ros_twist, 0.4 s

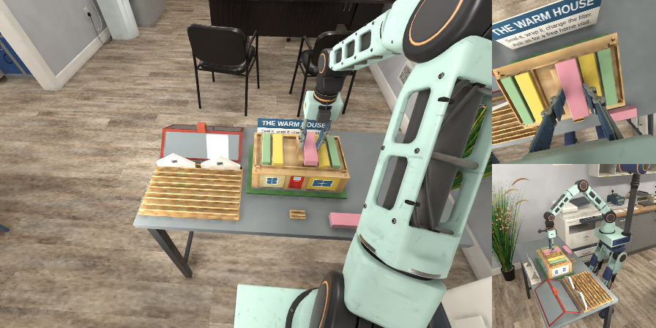R 566 -36 156, 0 0 -100, 1 -100 0, 43. Base. Camera -4 141 729, 63 5 -78, 7 -100 0

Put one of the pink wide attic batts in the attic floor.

twist: {linear: {x: 0.000, y: 0.002, z: -0.006}, angular: {x: 0.00, y: 0.00, z: 0.00}}
gripper: {position: 0.037}
cmd_vel: {linear: {x: 0.000, y: 0.000}, angular: {z: 0.000}}
